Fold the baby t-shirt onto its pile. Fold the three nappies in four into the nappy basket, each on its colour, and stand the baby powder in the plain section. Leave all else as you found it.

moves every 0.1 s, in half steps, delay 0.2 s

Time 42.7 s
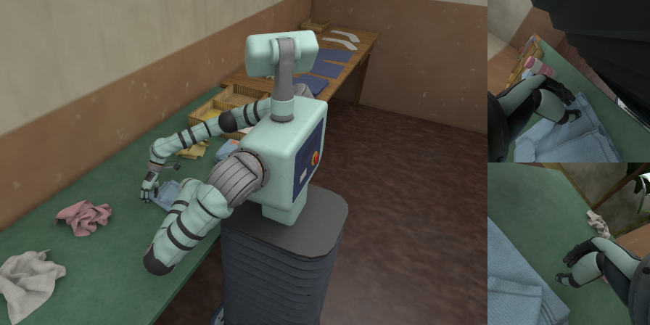C537 R411737509501600501447501415023t513521605i517557605m504557606e488672551 L474738493500600501448501414018t513476604i518445605m504445606e446694402

R513468521500506500500 L482468490500492500500
R515470525498506499500 L481470492500492500500
R517472528498508499500e514480536 L478470493500490500500
R520474531500508500500 L475470490498490499500
R521478529500506500500 L478474490498492499500
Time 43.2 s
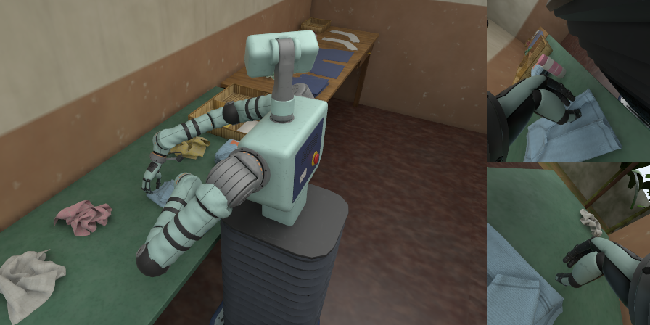C537 R414729513501600500441501419023t513521605i517557605m504557606e491668561 L470730490500600501456501410018t513476604i518445605m503445605e443690399

R517484524500504500500 L483482493500494500500
R511490515 L491488496
R505494506501502498500 L498494499499498502500
hold
hold
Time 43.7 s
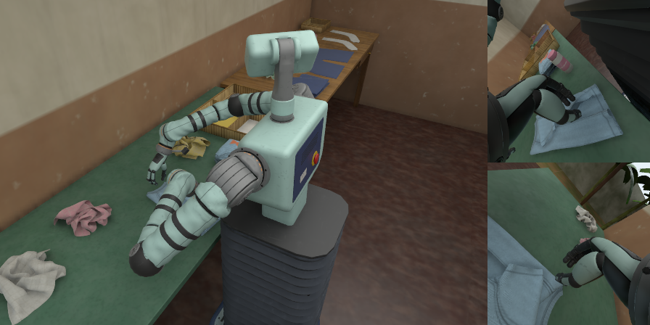C537 R418724520500600500437500422023t513521605i517557605m504557606e496664569 L464724489501600501462501408018t513476604i518445605m503445605e440686396

hold
B496499500
B484497500
R507494500499500502500 B472494500
L513492495502500501500 B467493500
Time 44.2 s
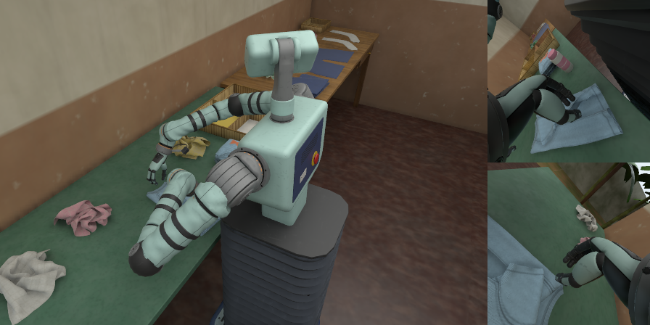C537 R418725520501600501436501423023t513521605i517557605m504557606e496664569 L464724489500600500463500407018t513476604i518445605m503445605e440686396

R514490497 B473494500
B486497500
hold
hold
hold
